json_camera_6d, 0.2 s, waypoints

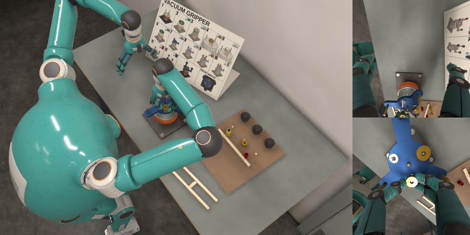R -43 -42 1341, 0 51 86, 100 2 -1, 17, tips 0 -18 145, 12 17 146, -12 15 146. L -162 -229 1438, 0 51 86, 82 -49 30, 126, tips 0 84 140, 12 -83 141, -12 -83 141. Base. Camera 1284, 0 -51 -86
{"right": {"position": [-0.043, -0.042, 1.341], "rotation": [0.027, -0.859, 0.512, 1.000, 0.023, -0.015], "gripper": 0.017, "thumb": [0.000, -0.018, 0.145], "index": [0.012, 0.017, 0.146], "middle": [-0.012, 0.015, 0.146]}, "left": {"position": [-0.162, -0.229, 1.438], "rotation": [-0.573, -0.704, 0.419, 0.819, -0.491, 0.296], "gripper": 0.126, "thumb": [0.000, 0.084, 0.140], "index": [0.012, -0.083, 0.141], "middle": [-0.012, -0.083, 0.141]}, "base": [0.000, 0.000, 0.000]}

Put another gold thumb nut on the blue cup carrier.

{"right": {"position": [-0.043, -0.043, 1.341], "rotation": [0.447, -0.769, 0.456, 0.895, 0.384, -0.228], "gripper": 0.002, "thumb": [0.000, -0.008, 0.142], "index": [0.012, 0.009, 0.143], "middle": [-0.012, 0.009, 0.144]}, "left": {"position": [-0.163, -0.230, 1.439], "rotation": [-0.574, -0.704, 0.418, 0.819, -0.491, 0.297], "gripper": 0.126, "thumb": [0.000, 0.084, 0.141], "index": [0.012, -0.082, 0.142], "middle": [-0.012, -0.083, 0.142]}, "base": [0.000, 0.000, 0.000]}
